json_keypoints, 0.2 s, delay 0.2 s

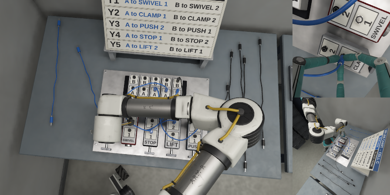R 354 -328 66, 22 3 -98, -58 81 -11, 6, tips 0 -9 197, 10 5 198, -8 2 198. Base. Camera 148 -366 1083, 19 -15 -97, -64 -77 -1
{"arm": {"points": [327.8, -331.1, 183.0, 361.5, -338.3, 67.4, 346.5, -317.2, 64.6], "thumb": [0.0, -9.4, 197.5], "index": [9.8, 4.9, 198.1], "middle": [-7.8, 2.1, 197.6]}, "base": [0.0, 0.0, 0.000]}

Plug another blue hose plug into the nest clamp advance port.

{"arm": {"points": [327.7, -331.7, 187.8, 363.1, -341.1, 72.5, 345.1, -315.8, 69.1], "thumb": [0.0, -12.0, 197.4], "index": [12.5, 6.9, 198.1], "middle": [-10.3, 4.0, 197.6]}, "base": [-0.2, 0.0, 0.000]}
